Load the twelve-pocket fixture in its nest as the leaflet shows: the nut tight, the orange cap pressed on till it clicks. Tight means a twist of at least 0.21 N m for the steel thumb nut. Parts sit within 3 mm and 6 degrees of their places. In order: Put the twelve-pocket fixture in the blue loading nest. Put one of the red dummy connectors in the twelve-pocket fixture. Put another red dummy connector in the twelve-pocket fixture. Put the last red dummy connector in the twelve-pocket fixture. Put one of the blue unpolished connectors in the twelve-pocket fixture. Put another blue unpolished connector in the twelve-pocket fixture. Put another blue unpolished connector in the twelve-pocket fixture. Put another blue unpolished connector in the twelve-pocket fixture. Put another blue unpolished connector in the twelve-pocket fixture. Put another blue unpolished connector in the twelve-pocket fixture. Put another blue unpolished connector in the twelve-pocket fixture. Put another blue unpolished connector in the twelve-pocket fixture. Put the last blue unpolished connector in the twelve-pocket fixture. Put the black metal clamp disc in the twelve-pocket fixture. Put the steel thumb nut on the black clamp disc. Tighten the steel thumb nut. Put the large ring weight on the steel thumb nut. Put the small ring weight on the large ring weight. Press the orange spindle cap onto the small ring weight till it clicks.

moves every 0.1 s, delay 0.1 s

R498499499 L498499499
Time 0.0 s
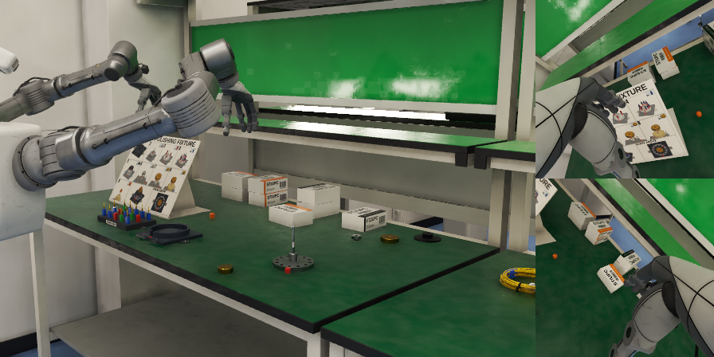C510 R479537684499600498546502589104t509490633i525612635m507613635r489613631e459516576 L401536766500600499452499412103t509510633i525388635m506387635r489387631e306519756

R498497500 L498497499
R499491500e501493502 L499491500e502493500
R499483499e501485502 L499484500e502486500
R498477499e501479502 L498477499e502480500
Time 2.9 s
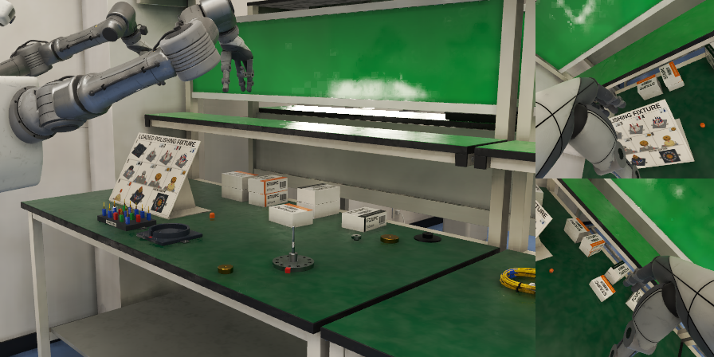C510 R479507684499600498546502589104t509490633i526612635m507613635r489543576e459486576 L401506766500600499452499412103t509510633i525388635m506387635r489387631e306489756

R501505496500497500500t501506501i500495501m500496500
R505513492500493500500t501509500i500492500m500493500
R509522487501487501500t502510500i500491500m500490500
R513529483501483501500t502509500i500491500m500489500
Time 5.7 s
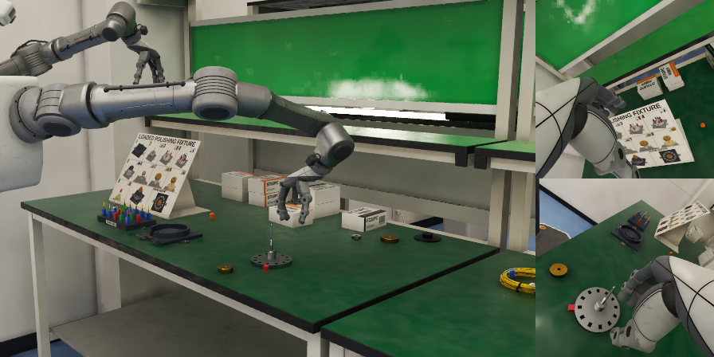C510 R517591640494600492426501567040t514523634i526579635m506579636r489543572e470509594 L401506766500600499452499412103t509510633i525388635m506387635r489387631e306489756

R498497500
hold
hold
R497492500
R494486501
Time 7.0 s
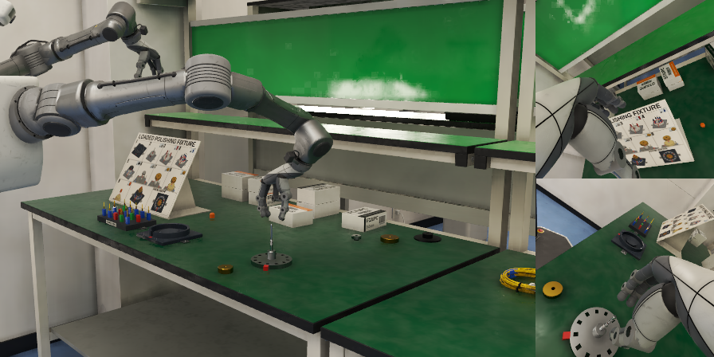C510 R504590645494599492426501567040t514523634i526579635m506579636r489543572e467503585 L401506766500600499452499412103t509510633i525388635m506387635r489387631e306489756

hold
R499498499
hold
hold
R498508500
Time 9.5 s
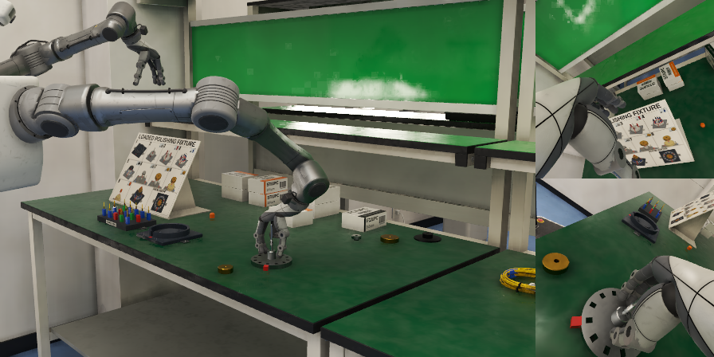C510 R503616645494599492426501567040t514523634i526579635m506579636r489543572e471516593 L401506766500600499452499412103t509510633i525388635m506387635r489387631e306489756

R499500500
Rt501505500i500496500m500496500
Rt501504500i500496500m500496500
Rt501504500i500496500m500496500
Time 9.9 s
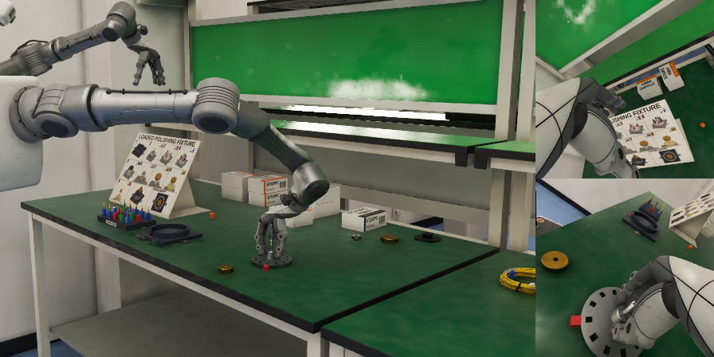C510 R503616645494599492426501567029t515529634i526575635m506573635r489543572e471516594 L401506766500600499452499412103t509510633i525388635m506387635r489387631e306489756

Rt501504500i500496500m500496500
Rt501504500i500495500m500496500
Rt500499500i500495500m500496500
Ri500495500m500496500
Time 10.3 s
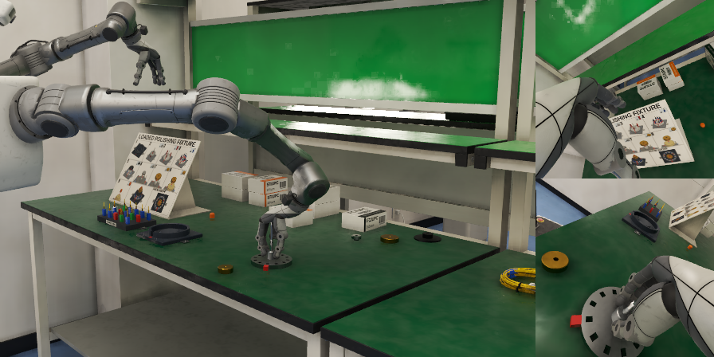C510 R503616645494599492426501567020t515532635i526568635m506568635r489543572e471516594 L401506766500600499452499412103t509510633i525388635m506387635r489387631e306489756

Ri500495500m500501500
Ri500495500
R499499499t501506499i500498499m500497499r500500499
Rt501515496i499495497m500492497r500500497
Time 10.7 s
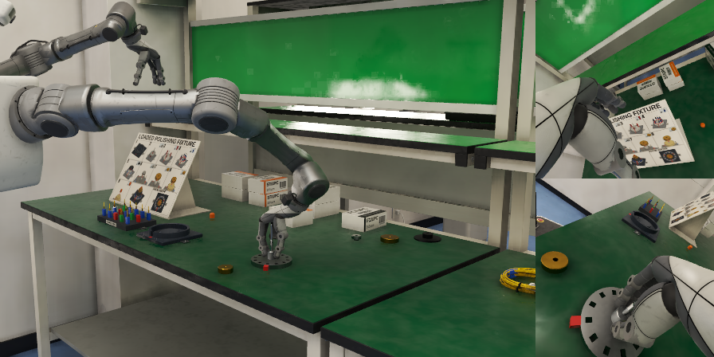C510 R503616645494599492426501567020t515530634i526564636m506568635r489543572e471516594 L401506766500600499452499412103t509510633i525388635m506387635r489387631e306489756

Rt501514497i498495498m500493498
Rt501515496i498493498m500492498r500500497
Rt501517495i498491497m500491497r500500497
Rt501518494m499490496r500500497
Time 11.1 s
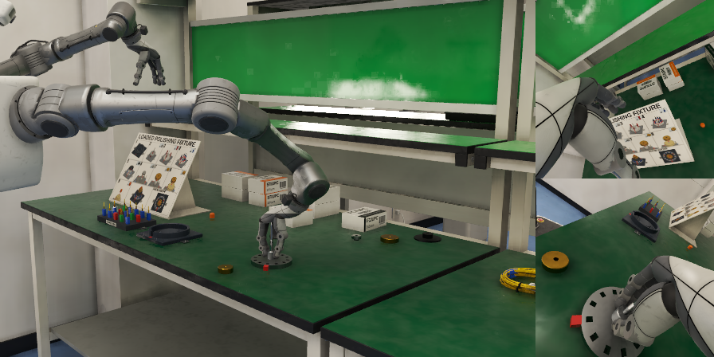C510 R503616645494599492426501567016t516533634i525564635m507566635r489543568e471516594 L401506766500600499452499412103t509510633i525388635m506387635r489387631e306489756

Rt501518494r500500497
R498497500t501518494r500501497
R498495500t501520494i498490497r500501497
R499493500t501522492i498489496m500489495r500501497
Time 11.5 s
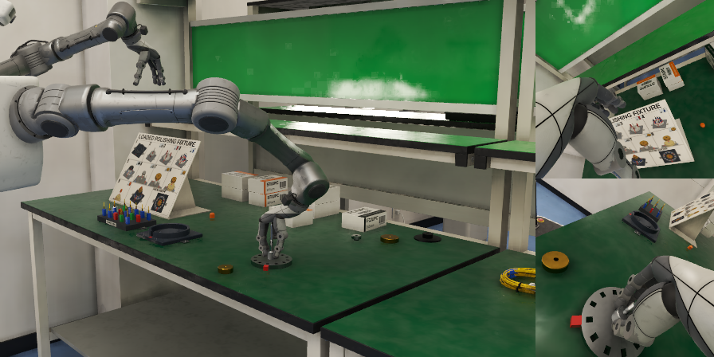C510 R503616645494599492426501567015t516533634i525564635m506566635r489544564e471516593 L401506766500600499452499412103t509510633i525388635m506387635r489387631e306489756

R499492500t502525490i498488495m500487494
R499492500t502526490i498487495r500501498
Rt502526490
Rt501525490m500486493r500502499
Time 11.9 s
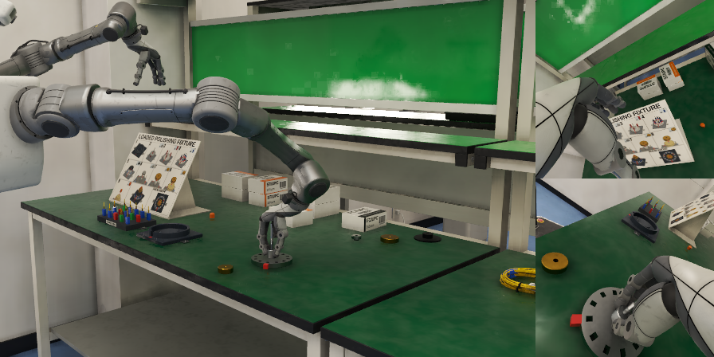C510 R503615645494599492426501567015t516534634i526564635m506566635r489545561e471515593 L401506766500600499452499412103t509510633i525388635m506387635r489387631e306489756

Rt501525490
R497495501t501525490
R493491504500502500500t501525490
R487487508500504500500t501526490i497488495
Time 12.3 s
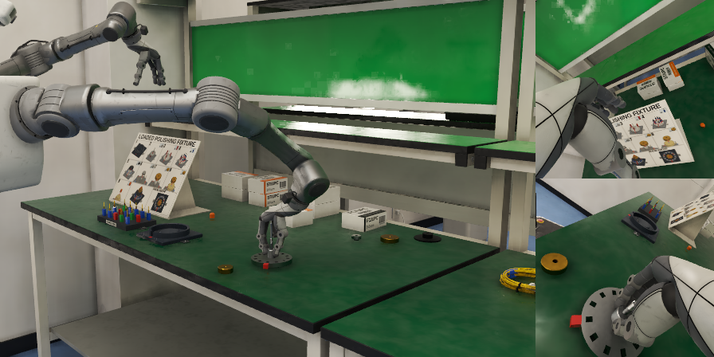C510 R503615645494599492426501567015t516534634i526563635m507566635r489547560e471515593 L402506766500600499452499412103t509510633i525388635m506387635r489387631e306489756

R479484515500506500500t501525490
R472484521501507500500t501525490
R466486528501508500500t501526490
R460488531500508500500t501525490
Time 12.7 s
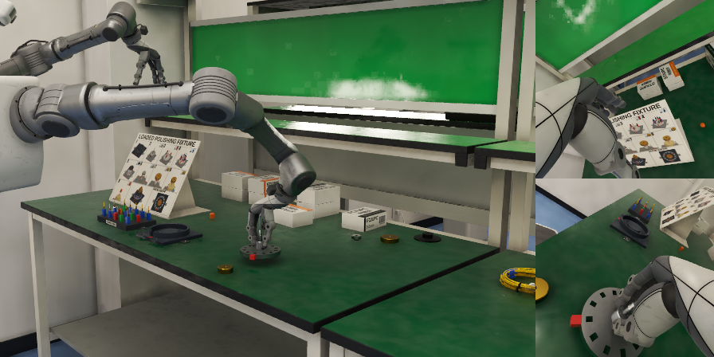C510 R494611653493599492433501574015t516534634i525564635m507566635r489547560e469510589 L401506766500600499452499412103t509510633i525388635m506387635r489387631e306489756

R456490533501508500500t501526491e499489501
R455490534501509500500t501525491
R456490535501509500500t501526491i498488496
R456491535501508500500t501526490 L498499499
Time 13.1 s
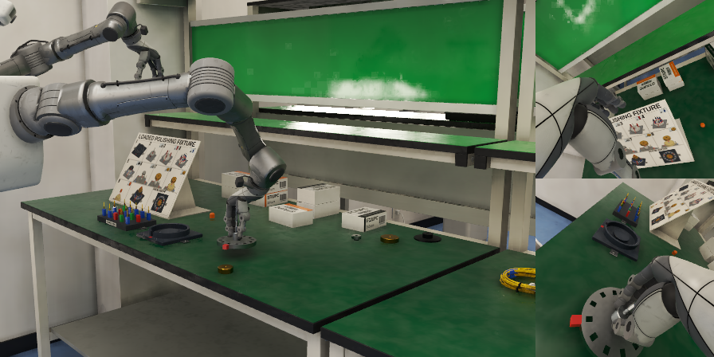C510 R476608667492599493442502582015t516534634i525564635m507566635r489547560e468505588 L401506767500600499452499412103t509510633i525388635m506387635r489387631e306488756

R457492534501508500500t501526490
R458492533501508500500t500525490e503498516
R457492534501508500500t500525490e504497522
R457492533501509500500t500525490e504497524
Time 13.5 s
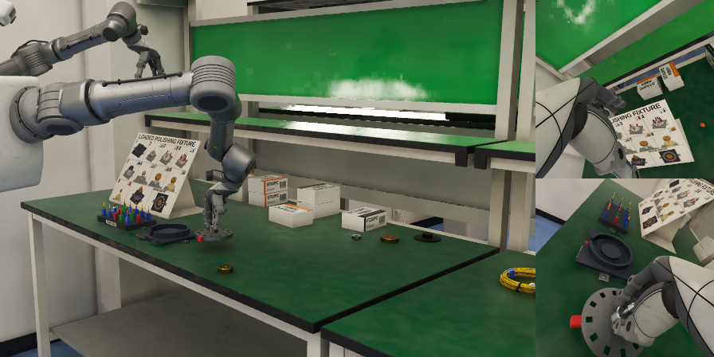C510 R459607682492599494452501588015t516534634i526563635m507566635r489547560e469504592 L402506766500600499452499412103t509510633i525388635m506387635r489387631e306489756

R458492531502508500500t500525490
R458493529502507500500t500525490e504516518
R458494530502507500500t500525491i498489496e505530513
R457495532502508500500t500525491
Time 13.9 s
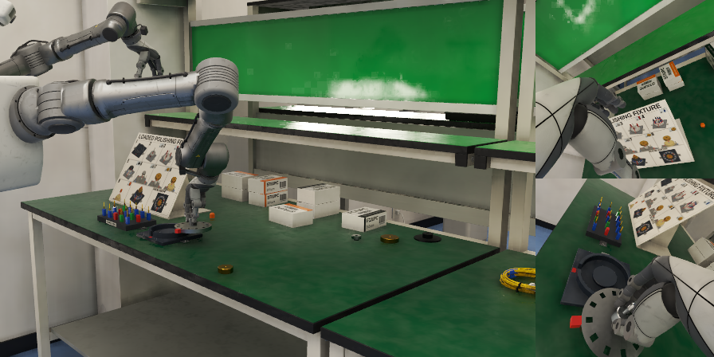C510 R442605695491599495462501593015t516534634i525563635m507566635r489547560e471505600 L401506767500600499452499412103t509510633i525388635m506387635r489387631e306488756

R461496531502509500500t500525491
R466497527501509499500t500525491
R474499520501507499500t500526491
R481501514502506500500t500526490m499485492
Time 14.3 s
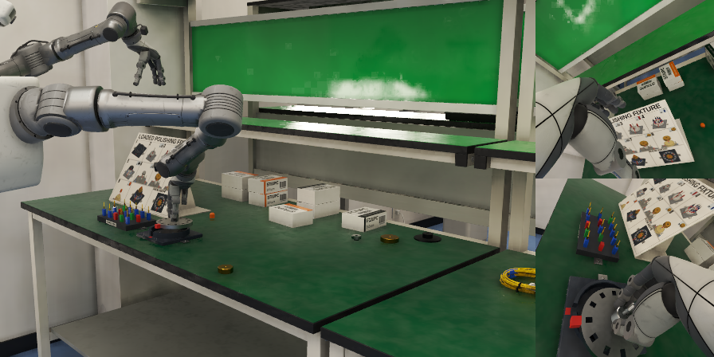C510 R427605707491600497474501597015t516534634i526563635m507566635r489547560e472520607 L401506767500600499452499412103t509510633i525388635m506387635r489387631e306489756

R488502507t500525490
R495500502t500525490
Rt500525490
R499496500t500525491
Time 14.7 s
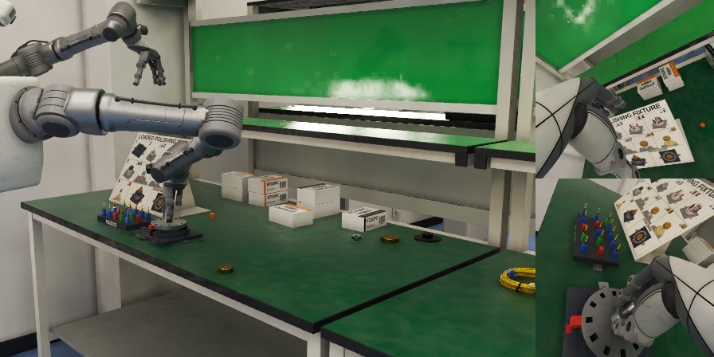C510 R424607710490600498478499598015t516534634i526563635m507566635r489547560e472527610 L402506766500600499452499412103t509510633i525388635m506387635r489387631e306489756

Rt500525491
R499497501500499502500t499525491
R500498502499497506500t499525490i498490496
R500499502499497506500t499526490
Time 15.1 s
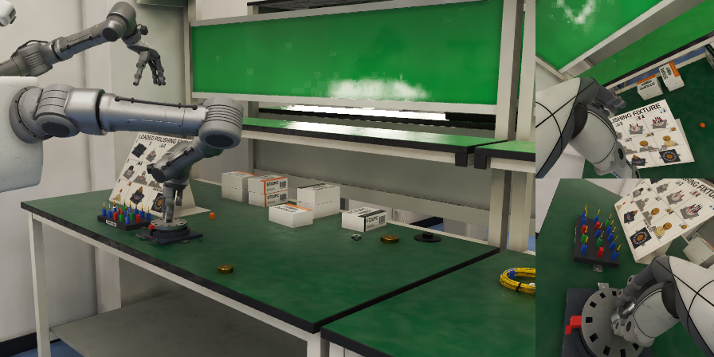C510 R423607710489599498477499597015t516534634i526563635m507566635r489547560e472527611 L401506766500600499452499412103t509510633i525388635m506387635r489387631e306489756

R499499501t499525490
R500500500t499525490
R501499500t499525490
R502498499500500499500t499525490
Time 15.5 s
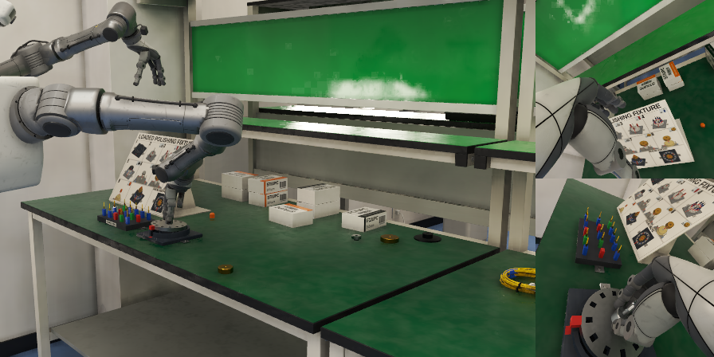C510 R424608711484599497475499597015t516534634i526563635m507566635r489547560e472526612 L401506766500600499452499412103t509510633i525388635m506387635r489387631e306489756

R502497500500500498500t499525490
R501498500500499497500t499525490
R499499500501498496500t499525490
R498500499501500496500t499525491
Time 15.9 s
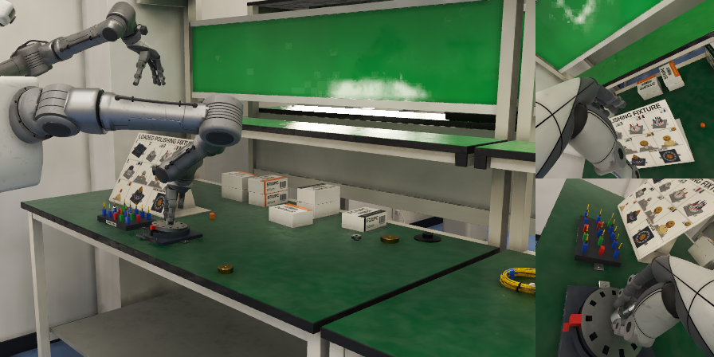C510 R425609711486599497474499596015t516534633i526563635m507566635r489547560e472526612 L401506766500600499452499412103t509510633i525388635m506387635r489387631e306489756

R498500499501504496500t499525491
R498500499t499525491
R498500500501500498500t499525490
R498499500500498498500t499525490
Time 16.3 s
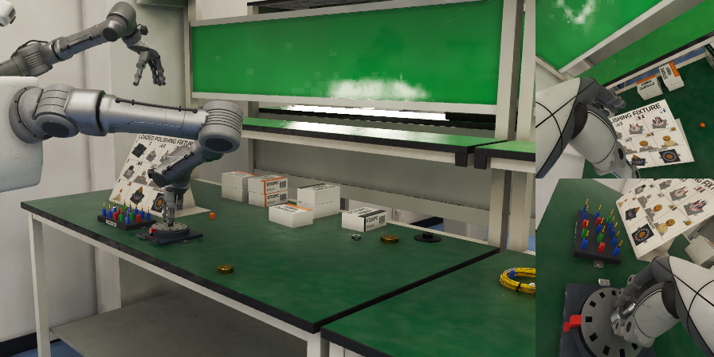C510 R424610711490599498477499597015t516534634i526563635m507566635r489547560e472530612 L401506766500600499452499412103t509510633i525388635m506387635r489387631e306489756

Rt498525490
Rt498525491
Rt498525491
Rt498526491
Rt498526491i498491497 Li499500500m500503500
Rt498526491 Li497500500m499521497r499514501
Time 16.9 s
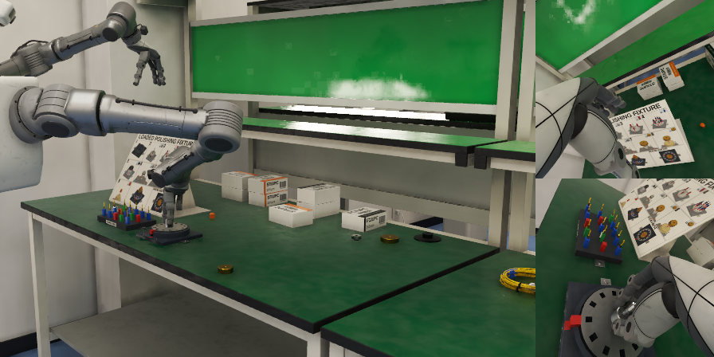C510 R424611711491600498475500597015t516533634i526563635m507565635r489547560e472530612 L401506766500600499452499412103t509510633i525388635m506387635r489387631e306489756

Rt498526490 Li494500500m499551481r499542493
Rt498526490 Li493500500m500558455r500564464
Rt498526490 Lm501538452r501550446
Rt498526490 Lm501513468r502523455
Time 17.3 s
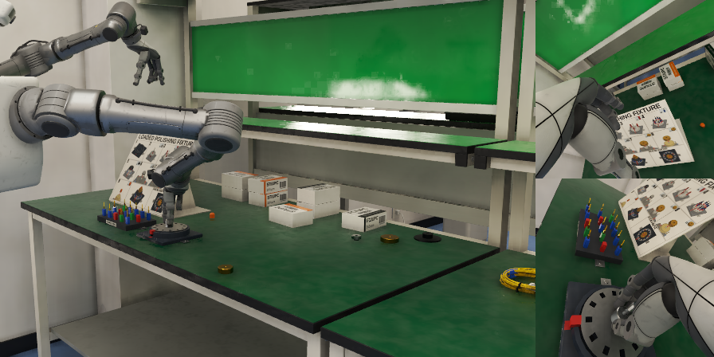C510 R424611711491600498475500597015t516533634i526563635m507565635r489547560e472530612 L401506766500600499452499412080t509510633i519388634m505440613r487434620e306489756

Rt498526490 Lm501501489
Rt498526490 Lm500500496r501501493
R500500500t498523492i498492497m499487494 Lt500497500i499501500r500500495
Rt499511497i499496499m500494497 L498505497501497501500t501494501i499504501m500501499
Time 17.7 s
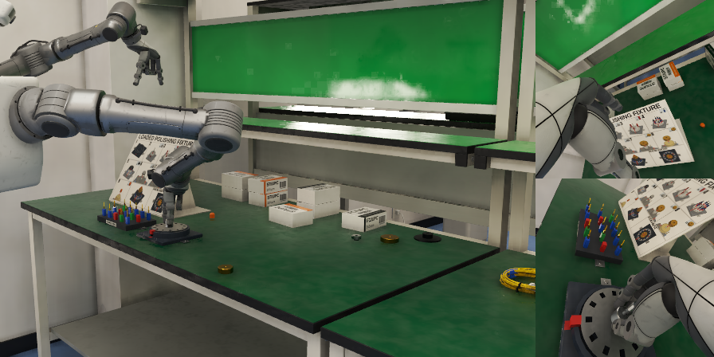C510 R424611711491600498475500597015t516533634i526563635m507565635r489547560e472530612 L401506766500600499452499412073t509510633i517389635m507452581r489457575e306489756

R500499500t500500499i500501500m501500500 L497513495502493502500t501492500i499507500e505498498
R500499500500500500500t500499500m501501500 L498524492503489503500t501491500i500507499e505492496
Ri500501500m500501500 L497532491503486505500t502490500i501507499e507487493
Rt500501500i500501500 L496541489503484506500t502490500i501507499e512486490
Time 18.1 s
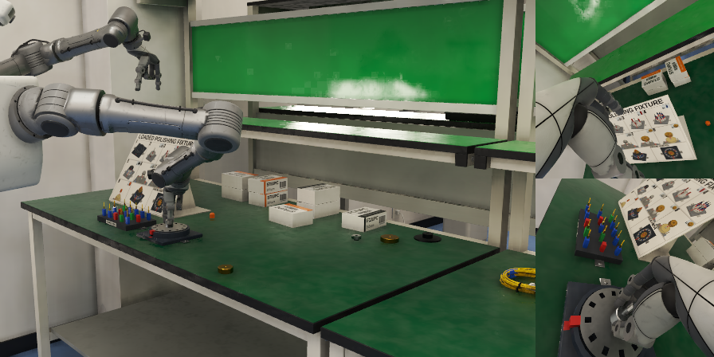C510 R424611711491600498475499597018t515531634i526565635m507566635r489547560e472530612 L401512765497600501461500408059t510501634i516399636m507453580r489457572e307487755

Rt500500499i500502500m500502500 L495547488503483507500t502489500i500509500e516484487
R499495499t499496500i500507500m500505500r500499502 L495551487503483507500t502489500i500510500e522490486
R499489500t499492499i500512499m500509500r500498505 L496551488502483507500t502489500i500511500e527494484
R499477500t499492500i500511500m500509500r500497507 L496552488501483507500t502490500i500511500e530499483
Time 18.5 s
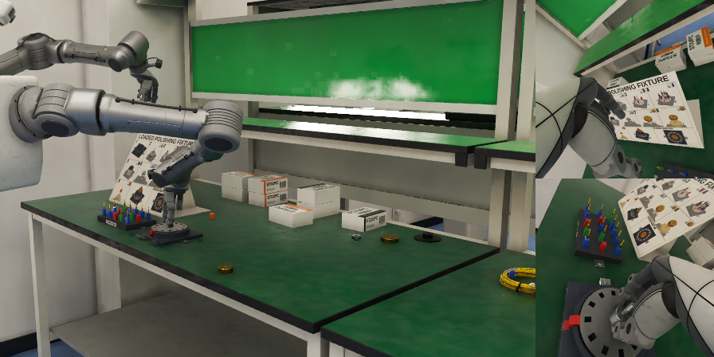C510 R424610711491600498475499597023t515530634i526568635m507569635r489546561e472530612 L399532760487599504484502401040t512488634i516409635m507453580r489457572e313481750

R499463500t499496500r500498507 L496550488501483507500t502491500i500511500e532503482
R499455499m500503500r500499505 L495551487501483507500t501493500i500511500e535507480
R499455499r500500503 L495551486501484507500t501494500i500511500e535514481
R508464501r500500502 L495552486501484507500t501493500i500504500e536519480
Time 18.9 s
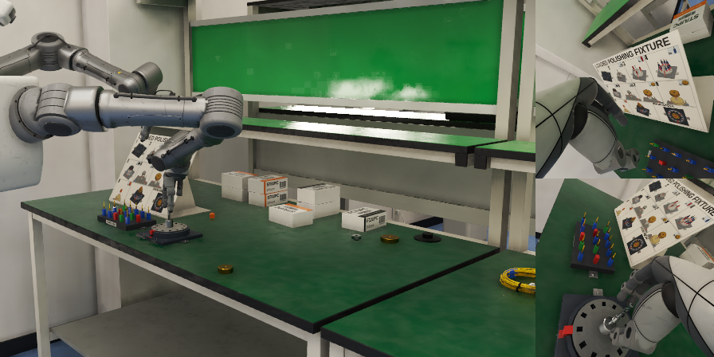C510 R424597711491600499475499597040t514523634i526579635m507578635r489543569e473520611 L397554755476597501509503400021t514476634i517423635m507453580r489457572e326482742

R521475504 L496552487500483507500t500498500i499504500e535529482
R533481506 L496552487499483507500t500498500e531539486
R540480508 L496553487499484507500t501497500i500502500e526546488
R544477508 L495552487499484506500t500496500i501505499m500500499r500500499e524550488
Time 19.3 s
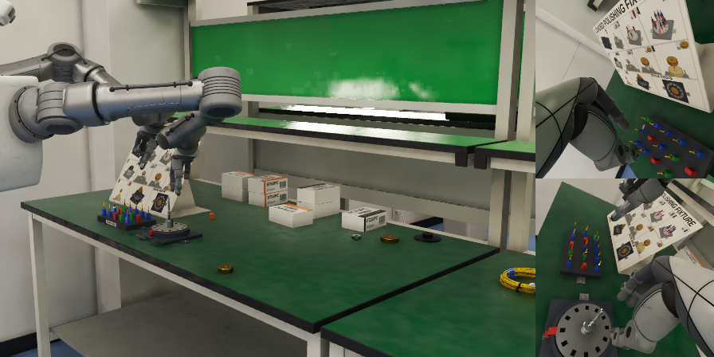C510 R433585712491600499475499597040t514523634i526579635m507579635r489543571e472508608 L395576749467594494533505406013t515471634i516430635m507453580r489457572e340493735

R546476506 L495551487498483506500t500501500i500501500m500499500r500499500e523550484
R547476505 L496546489498483506500t500500501e520552483
R546476506 L496540490498484506500t501493498i501506498m500500499r500500499e513556485
R545477507 L495534492498486505500t500499500i500499500m500500499r500501500e509555487
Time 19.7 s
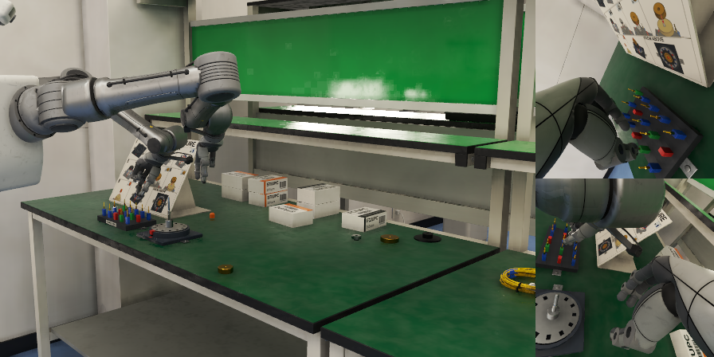C510 R453576716491600499475499597040t514523634i526579635m507579635r489543571e471500606 L394598743461590482555507417011t515470634i517431635m507453580r489456571e349513730

R543478508 L496527494498489504500t500501500m500500501e504548487
R538480507 L497515496498493502500m500500501r500500501
R532484505
R525488503
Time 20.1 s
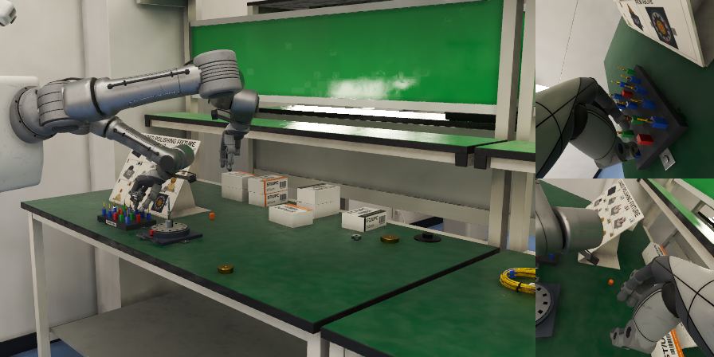C510 R471567719491600499475499597040t514523634i526579635m507579635r489543571e470499609 L393610740459587472568508427010t516468634i517431635m507453580r489457571e351531726

R519492502
R510496501 L498499500
R503497501
hold
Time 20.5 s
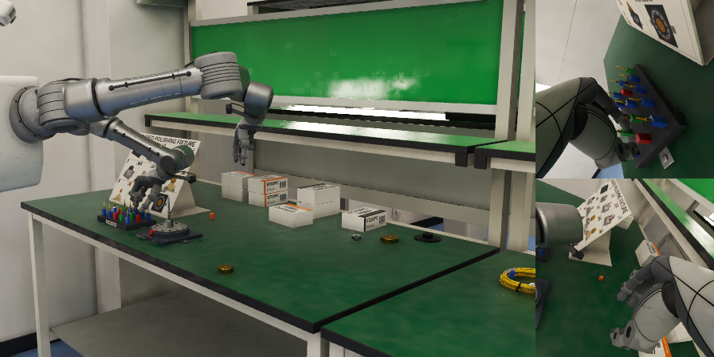C510 R480564720491600498475499597040t514523634i526579635m507579635r489543571e471500611 L393610740459587472568508427010t515468634i517431635m507453580r489457572e351531726

hold
hold
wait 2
L497498499
hold
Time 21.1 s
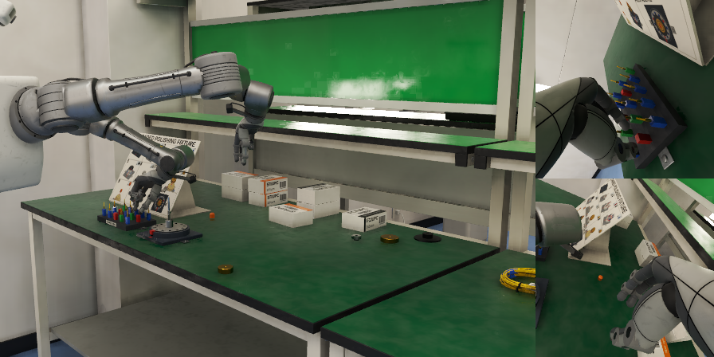C510 R481564720491600498475499597040t514523634i526579635m507579635r489543571e471499611 L393610740459587472568508427010t515468634i517431635m507453580r489457572e351531726

hold
hold
L498504499
L498509499
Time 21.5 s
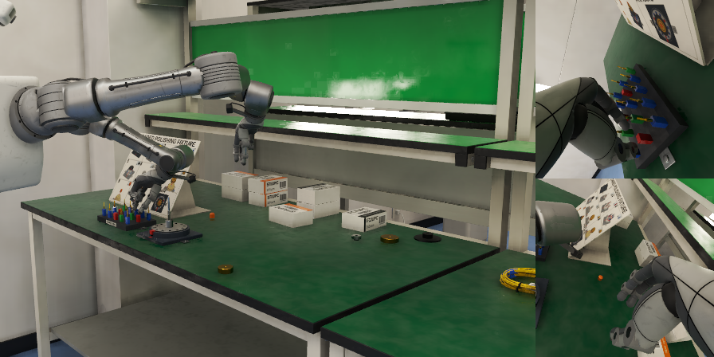C510 R481564720491600498475499597040t514523634i526579635m507579635r489543571e471499611 L393610740459587472568508427010t515468634i517431635m507453580r489457572e351531726

L498510499500500501500
L499508499
L498506498
L497504499
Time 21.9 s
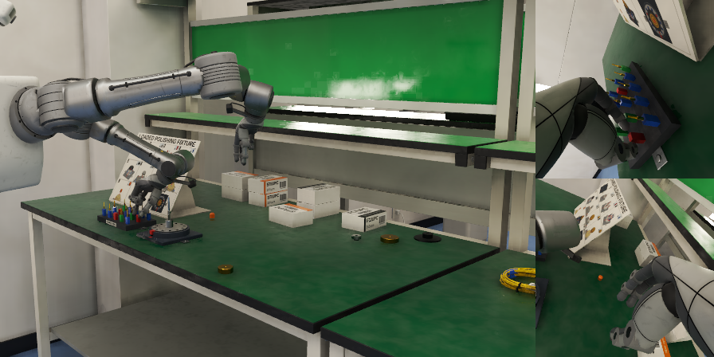C510 R481564720491600498475499597040t514523634i526579635m507579635r489543571e471499611 L393614740458586471568509427010t515468634i517431635m507453580r489457572e352535724

hold
hold
Lt500499500i500501500
Lt501496500i500504500
hold
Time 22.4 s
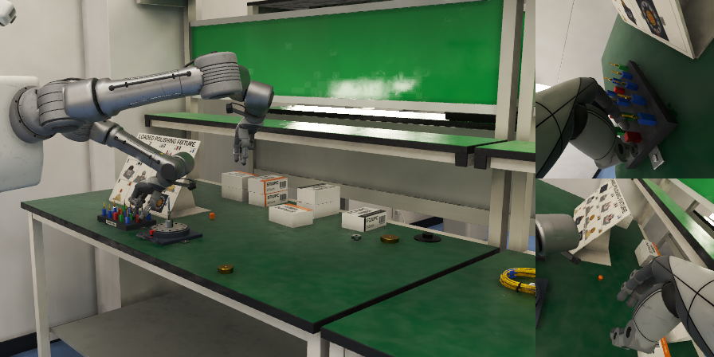C510 R481564720491600498475499597040t514523634i526579635m507579635r489543571e471499611 L392615740458586472568509427010t515468634i517431635m507453580r489457572e352536723

Lt500496500i500504500
Lt500497500i500504500
Lt500497500i500504500
Lt500499500i500505500
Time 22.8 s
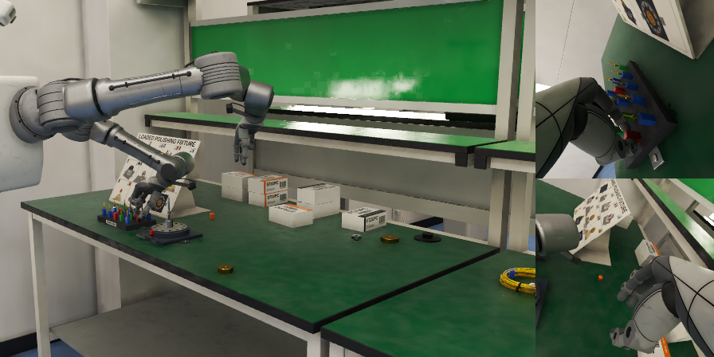C510 R481564720491600498475499597040t514523634i526579635m507579635r489543571e471499611 L393615740458586472568509427003t516464634i517436635m507453580r489457572e352536723

L498499499t500492498i501508497m500500499r500500499
Lt502476490i504523489m500500497r500500497
Lt505461480i508535479m500500496r500500497
Lt505459478i504537477r500500497
